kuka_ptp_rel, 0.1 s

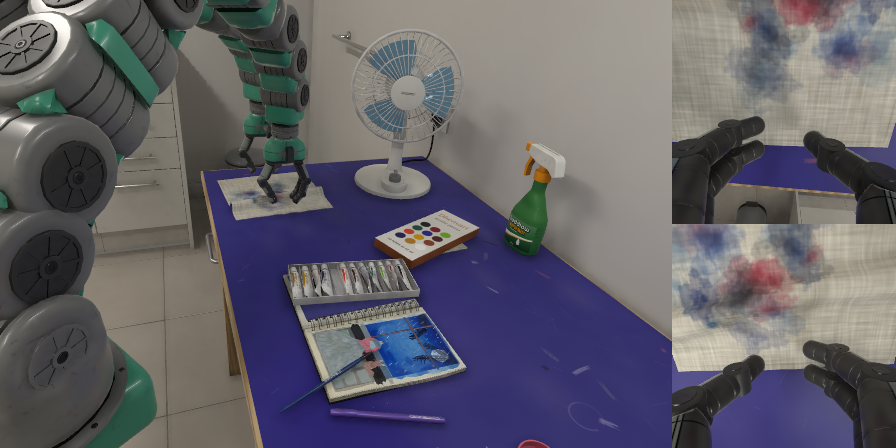R joints -16 18 -4 17 6 19 49, 669 13 36, -1 0 -100, 87 -50 0, 32, tips 0 -25 145, 12 24 147, -12 24 147. L joints -13 20 8 13 -8 22 -27, 754 171 38, 0 0 -100, -86 50 0, 33, tips 0 26 145, 12 -24 147, -12 -24 147. Camera -11 -615 498, 71 50 -50, 60 -80 7

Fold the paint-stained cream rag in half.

R: PTP_REL {A1 0.04, A2 0.16, A3 -0.01, A4 0.03, A5 -0.01, A6 -0.19, A7 -0.03}
R: GRIP(33.3)
L: PTP_REL {A1 0.01, A2 0.14, A3 0.01, A4 0.06, A5 0.06, A6 -0.22, A7 -0.02}
L: GRIP(32.6)
